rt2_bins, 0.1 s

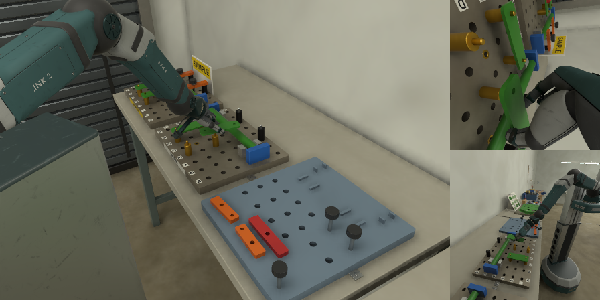R 160 -739 963, -42 -51 -75, 77 -64 0, 23, tips 15 22 124, 15 75 125, 6 45 63. Base. Camera -439 77 1529, 49 -68 -54, -83 -55 -6

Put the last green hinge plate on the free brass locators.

0 127 128 128 128 128 128 234 128 128 128 128 128 128 128 128 128 114 128 136
